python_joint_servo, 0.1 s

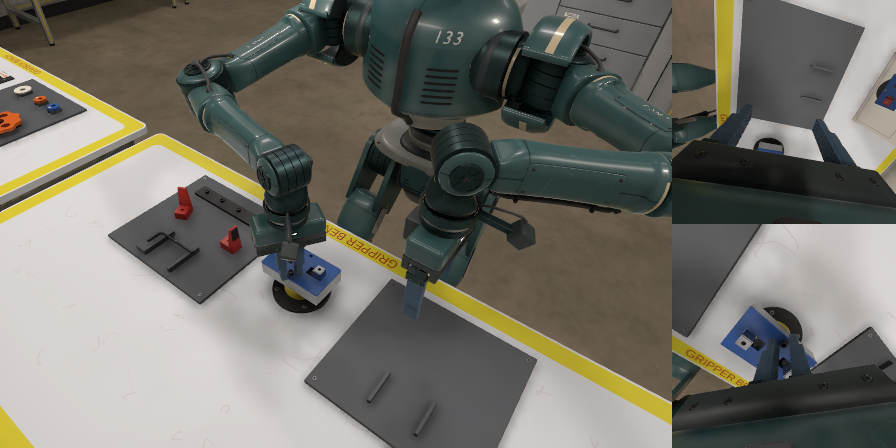R joints 78 14 -84 88 -102 92 16, 457 -4 880, 1 0 -100, 83 -55 0, 16. L joints 96 53 -89 110 -85 95 -33, 429 225 982, 1 0 -100, 100 0 1, 85. Torso joints 366. Base. Camera 825 345 1459, -60 -42 -68, -59 80 3
right.servo_j([1.358, 0.247, -1.466, 1.534, -1.785, 1.612, 0.285])
right.gripper.move(0.016)
left.servo_j([1.679, 0.932, -1.546, 1.927, -1.477, 1.650, -0.568])
left.gripper.move(0.085)
torso.move(0.366)
base.move(0.000, 0.000, 0.000)

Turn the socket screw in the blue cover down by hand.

right.servo_j([1.370, 0.249, -1.482, 1.535, -1.771, 1.598, 0.017])
